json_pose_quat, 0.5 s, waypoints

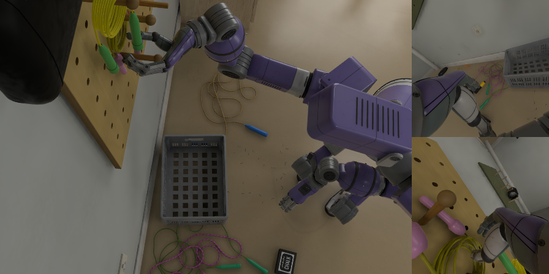R 598 -495 1227, 71 -63 30, 69 70 -18, 39, tips 15 20 125, 21 74 126, 4 74 125, -12 75 122. L 286 -54 406, 0 0 -100, -100 0 0, 96, tips 15 12 123, 21 -106 124, 4 -106 125, -13 -107 122. Camera 786 -4 2034, -22 -26 -94, -79 62 1
{"right": {"position": [0.598, -0.495, 1.227], "rotation": [0.724, 0.156, 0.569, -0.357], "gripper": 0.039, "thumb": [0.015, 0.020, 0.125], "index": [0.021, 0.074, 0.126], "middle": [0.004, 0.074, 0.125], "ring": [-0.012, 0.075, 0.122]}, "left": {"position": [0.286, -0.054, 0.406], "rotation": [0.000, -0.707, 0.707, 0.000], "gripper": 0.096, "thumb": [0.015, 0.012, 0.123], "index": [0.021, -0.106, 0.124], "middle": [0.004, -0.106, 0.125], "ring": [-0.013, -0.107, 0.122]}}

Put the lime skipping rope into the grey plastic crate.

{"right": {"position": [0.629, -0.526, 1.228], "rotation": [0.725, 0.158, 0.568, -0.356]}}
